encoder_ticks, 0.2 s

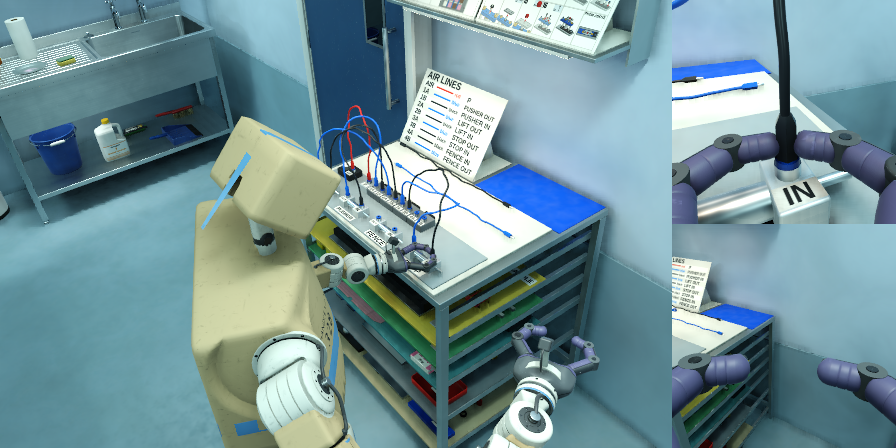R joints 29 46 -1 118 -53 -1 161, 484 -203 373, 64 76 -9, 77 -64 0, 40, tips 0 -29 130, 0 28 130. L joints -11 4 30 89 -27 9 94, 459 429 67, 100 5 -5, 5 -100 0, 7, tips 0 14 131, 0 -10 131. Torso joints 585. Base. Camera 60 -862 1157, 8 81 -58, 98 -17 -10
2373,2567,2037,3396,1446,2041,3880,40,0,-29,130,0,28,130,1926,2089,2391,3065,1743,2148,3115,7,0,14,131,0,-10,131,585,0,0,2048

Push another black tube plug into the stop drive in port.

2372,2567,2037,3396,1446,2041,3880,40,0,-29,130,0,28,130,1925,2089,2392,3066,1742,2147,3116,12,0,17,131,0,-13,131,585,0,0,2048
